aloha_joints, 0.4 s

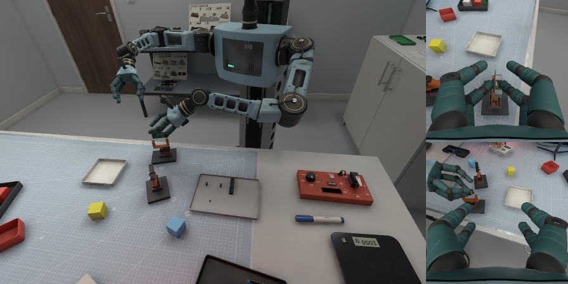R joints 91 90 -87 114 -66 42 -118, 524 -296 219, 61 55 -57, 66 -75 0, 75, tips 19 -46 131, 19 46 131, -19 46 131, -19 -46 131. L joints 65 19 -74 96 -141 47 -57, 563 -121 138, 57 -63 -53, -75 -66 -1, 29, tips 19 22 131, 19 -23 131, -19 -12 130, -19 11 130. Torso joints 588. Base. Camera 978 471 616, -62 -48 -63, -57 82 -6
[1.137, 0.328, -1.298, 1.668, -2.460, 0.812, -1.000, 0.26, 0.019, 0.022, 0.131, 0.019, -0.023, 0.131, -0.019, -0.012, 0.130, -0.019, 0.011, 0.130, 1.581, 1.577, -1.517, 1.989, -1.156, 0.725, -2.055, 0.67, 0.019, -0.046, 0.131, 0.019, 0.046, 0.131, -0.019, 0.046, 0.131, -0.019, -0.046, 0.131, 0.588, 0.000, 0.000, 0.000]

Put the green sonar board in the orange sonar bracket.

[1.164, 0.302, -1.295, 1.627, -2.384, 0.862, -1.013, 0.26, 0.019, 0.022, 0.131, 0.019, -0.023, 0.131, -0.019, 0.003, 0.123, -0.019, -0.003, 0.123, 1.580, 1.577, -1.517, 1.988, -1.154, 0.725, -2.058, 0.67, 0.019, -0.047, 0.131, 0.019, 0.045, 0.131, -0.019, 0.046, 0.131, -0.019, -0.046, 0.131, 0.588, 0.000, 0.000, 0.000]
